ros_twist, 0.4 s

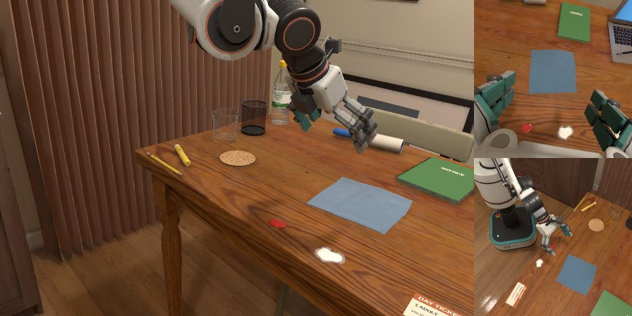R 364 -744 943, 40 -45 -80, -75 -66 0, 120. Camera -335 -590 1197, 91 5 -41, 6 -100 3

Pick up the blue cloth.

twist: {linear: {x: 0.043, y: -0.052, z: -0.075}, angular: {x: 0.00, y: 0.00, z: -0.02}}
gripper: {position: 0.100}
